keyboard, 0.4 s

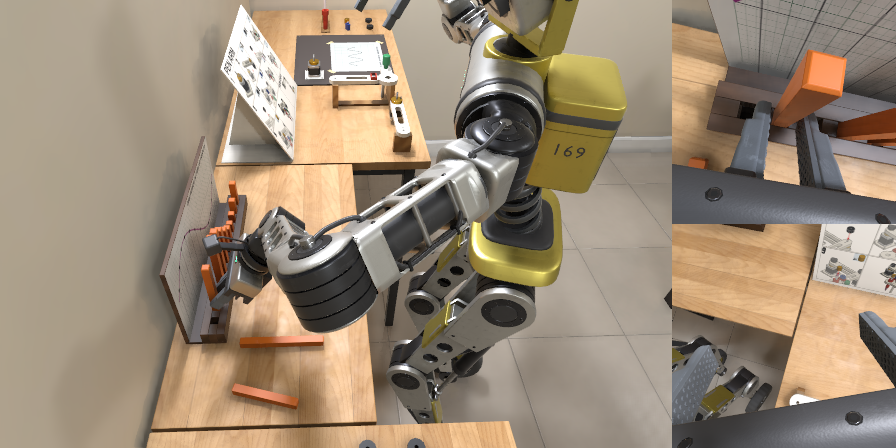R 85 392 1082, -51 82 -27, -47 -1 88, 110. L -214 703 546, -61 79 -2, -4 0 100, 21. Base. Camera 769, 0 69 72, 100 0 0

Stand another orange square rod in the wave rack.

L> d7 r9 s1
